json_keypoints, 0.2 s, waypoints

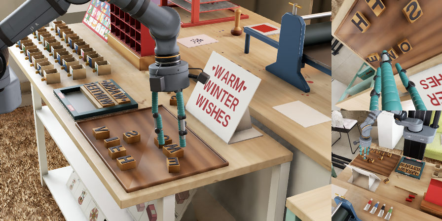R 484 -341 62, 2 -20 -98, -5 98 -20, 58. Base. Camera -115 -1456 766, 41 80 -44, 89 -45 1
{"arm": {"points": [482.0, -317.1, 179.9, 486.1, -379.1, 70.2, 482.2, -303.1, 54.6]}, "base": [0.0, 0.0, 0.000]}

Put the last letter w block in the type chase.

{"arm": {"points": [483.1, -317.5, 177.9, 487.4, -380.4, 68.7, 484.0, -304.6, 52.5]}}
